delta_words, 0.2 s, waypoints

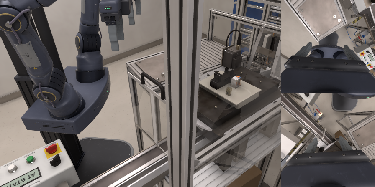R -92 272 648, -2 100 -4, 11 4 99, 73. L -49 301 949, 0 100 0, -21 0 -98, 110. Camera 510, -6 58 81, 100 9 0

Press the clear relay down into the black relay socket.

R right 13 down 13 near 1 tipnear 3 ccw 9 tipleft 2 close 35 L right 0 tipaway 0
